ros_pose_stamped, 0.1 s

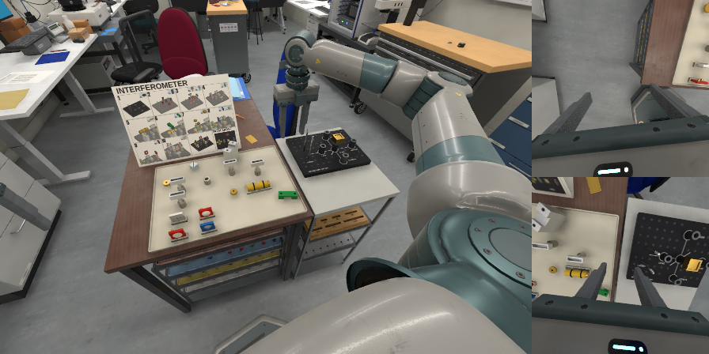R 600 -426 905, 0 -1 -100, -26 -97 1, 60. L 561 330 937, 0 0 -100, -1 -100 0, 128. Camera 123 -40 1338, 58 -34 -74, -50 -86 0
right_pose: {position: {x: 0.6000, y: -0.4262, z: 0.9052}, orientation: {x: 0.991, y: -0.131, z: 0.000, w: 0.006}}
right_gripper: {position: 0.0599}
left_pose: {position: {x: 0.5615, y: 0.3301, z: 0.9371}, orientation: {x: -1.000, y: 0.003, z: 0.000, w: 0.001}}
left_gripper: {position: 0.1280}

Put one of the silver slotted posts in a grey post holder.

right_pose: {position: {x: 0.6084, y: -0.3693, z: 0.8924}, orientation: {x: 0.992, y: -0.127, z: -0.003, w: 0.000}}
right_gripper: {position: 0.0614}
left_pose: {position: {x: 0.5615, y: 0.3302, z: 0.9371}, orientation: {x: -1.000, y: 0.003, z: 0.000, w: 0.000}}
